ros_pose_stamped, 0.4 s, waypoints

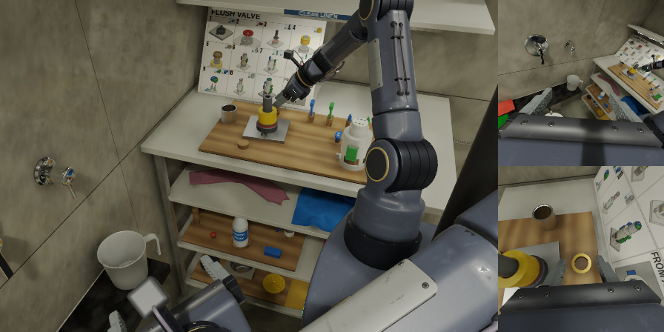R 449 -589 54, 66 3 -75, 3 -100 0, 58. L 310 284 294, 68 -59 -44, -59 -79 17, 110. Base. Camera 116 498 707, 29 -72 -63, -93 -36 -1
right_pose: {position: {x: 0.4487, y: -0.5888, z: 0.0541}, orientation: {x: -0.936, y: -0.015, z: -0.352, w: 0.008}}
right_gripper: {position: 0.0582}
left_pose: {position: {x: 0.3096, y: 0.2844, z: 0.2945}, orientation: {x: 0.818, y: -0.223, z: 0.477, w: 0.231}}
left_gripper: {position: 0.1100}
base: {forward: 0.0000, left: 0.0000, turn_left: 0.000}

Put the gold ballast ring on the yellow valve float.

right_pose: {position: {x: 0.4547, y: -0.5882, z: 0.0362}, orientation: {x: -0.937, y: -0.016, z: -0.350, w: 0.004}}
base: {forward: 0.0000, left: 0.0000, turn_left: 0.001}
